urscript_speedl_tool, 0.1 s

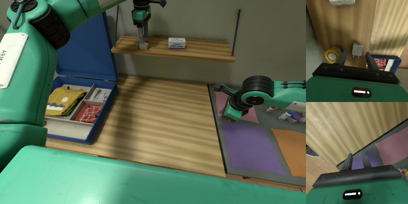R 321 456 279, 3 98 17, 51 -16 84, 30. L -48 254 625, 1 100 3, -29 3 -96, 58. Base. Head 9 52. Camera 647, 0 79 62, 100 0 0

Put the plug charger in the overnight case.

speedl(in_tool([0.000, 0.000, 0.000, 0.00, 0.00, 0.00]), a=5) # right
rq_move(186) # right
speedl(in_tool([0.000, 0.000, 0.000, 0.00, 0.00, 0.00]), a=5) # left
rq_move(121) # left
set_base([0.000, 0.000, 0.00])
set_head([0.00, 0.00])
